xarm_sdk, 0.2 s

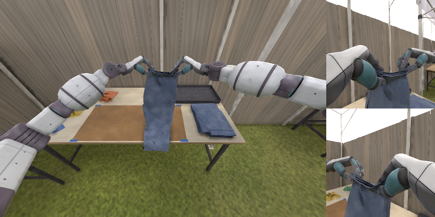R 804 -74 1257, 20 77 -60, 74 28 61, 1, tips 15 44 154, 26 64 155, 6 67 156. L 805 69 1257, 20 -77 -60, -74 28 -61, 1, tips 21 -44 154, 31 -65 156, 6 -64 155. Base. Head 0 42. Camera 118 0 1551, 74 0 -67, 0 -100 0
right.set_servo_cartesian([803.6, -73.7, 1256.9, 134.8, -31.2, 138.2])
right.set_gripper_position(6)
right.move_thumb(14.8, 44.5, 154.3)
right.move_index(25.6, 64.4, 155.1)
right.move_middle(6.1, 67.1, 156.3)
left.set_servo_cartesian([804.6, 69.0, 1257.2, -134.5, -30.9, -138.4])
left.set_gripper_position(5)
left.move_thumb(20.8, -43.7, 154.1)
left.move_index(31.1, -65.4, 155.6)
left.move_middle(6.0, -64.2, 155.0)
base.move(0.0, 0.0, 0.0)
head.move(-0.1, 42.0)

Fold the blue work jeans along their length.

right.set_servo_cartesian([827.5, -75.8, 1231.8, 135.1, -31.4, 138.0])
right.set_gripper_position(0)
right.move_thumb(24.4, 78.0, 141.9)
right.move_index(28.2, 44.8, 147.2)
right.move_middle(6.4, 56.1, 150.6)
left.set_servo_cartesian([828.6, 71.0, 1233.2, -134.8, -31.2, -137.7])
left.set_gripper_position(0)
left.move_thumb(24.8, -74.0, 142.9)
left.move_index(28.9, -46.8, 147.1)
left.move_middle(6.3, -55.3, 150.2)
base.move(0.0, -0.2, 0.0)
head.move(-0.1, 41.9)
